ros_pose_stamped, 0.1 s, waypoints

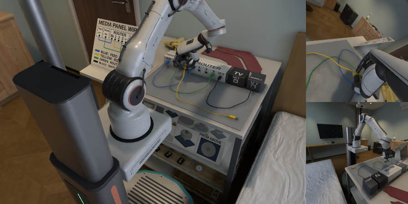R 623 79 78, 10 10 -99, -32 94 7, 1, tips 24 50 154, 26 80 156, 9 64 89, -14 61 80, -31 59 73. Base. Camera -373 -469 797, 59 48 -65, 58 -81 -8
pose: {position: {x: 0.6226, y: 0.0792, z: 0.0784}, orientation: {x: -0.162, y: 0.984, z: 0.043, w: 0.059}}
gripper: {position: 0.0006}
thumb: {thumb_x: 0.0240, thumb_y: 0.0504, thumb_z: 0.1542}
index: {index_x: 0.0258, index_y: 0.0804, index_z: 0.1561}
middle: {middle_x: 0.0093, middle_y: 0.0643, middle_z: 0.0889}
ring: {ring_x: -0.0140, ring_y: 0.0606, ring_z: 0.0799}
little: {little_x: -0.0315, little_y: 0.0594, little_z: 0.0727}
base: {forward: 0.0000, left: 0.0000, turn_left: 0.000}

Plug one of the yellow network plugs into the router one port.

pose: {position: {x: 0.6230, y: 0.0586, z: 0.0751}, orientation: {x: -0.123, y: 0.990, z: 0.039, w: 0.063}}
gripper: {position: 0.0000}
thumb: {thumb_x: 0.0253, thumb_y: 0.0593, thumb_z: 0.1501}
index: {index_x: 0.0272, index_y: 0.0727, index_z: 0.1530}
middle: {middle_x: 0.0093, middle_y: 0.0644, middle_z: 0.0888}
ring: {ring_x: -0.0142, ring_y: 0.0605, ring_z: 0.0803}
little: {little_x: -0.0310, little_y: 0.0594, little_z: 0.0727}
